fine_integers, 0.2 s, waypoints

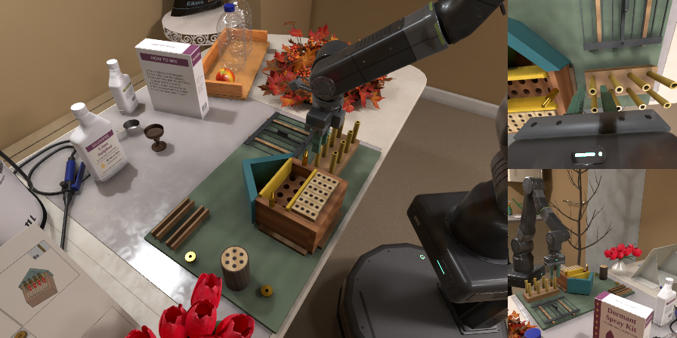R 410 -235 126, 0 0 -100, -62 -78 0, 29. Camera 610 354 671, -3 -69 -73, -100 7 -2
41037,-23452,12551,-29645,10324,60,2943

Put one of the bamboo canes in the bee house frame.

41012,-23514,11685,-29642,10325,49,2943
